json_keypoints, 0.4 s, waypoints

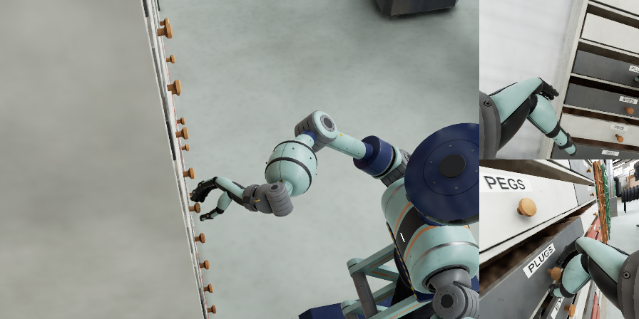R 665 -60 1238, 80 8 -59, 20 -97 14, 44, tips 15 17 124, 21 76 125, 4 76 125, -12 76 122. L 525 272 1110, 48 -69 -54, -87 -31 -39, 96, tips 15 12 123, 21 -106 124, 4 -106 125, -13 -107 122. Camera 675 877 2524, -8 -64 -77, -98 18 -4
{"right": {"points": [568.5, -69.6, 1309.0, 658.5, -29.4, 1233.5, 671.0, -91.0, 1242.4], "thumb": [15.2, 17.3, 124.1], "index": [20.9, 75.8, 125.1], "middle": [4.1, 75.8, 125.1], "ring": [-12.4, 76.2, 121.8]}, "left": {"points": [466.7, 355.2, 1173.9, 474.5, 254.6, 1086.9, 575.2, 290.1, 1132.1], "thumb": [15.0, 12.0, 123.1], "index": [21.1, -105.6, 124.2], "middle": [4.0, -106.2, 125.3], "ring": [-12.6, -106.9, 121.5]}}

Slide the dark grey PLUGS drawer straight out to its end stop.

{"right": {"points": [573.7, -68.8, 1306.1, 665.2, -34.7, 1232.0, 675.3, -83.8, 1239.1], "thumb": [15.3, 23.0, 124.1], "index": [20.9, 68.9, 125.0], "middle": [4.1, 67.3, 125.1], "ring": [-12.4, 67.8, 121.7]}, "left": {"points": [465.9, 355.0, 1174.2, 473.8, 254.3, 1087.3, 574.5, 289.8, 1132.7]}}
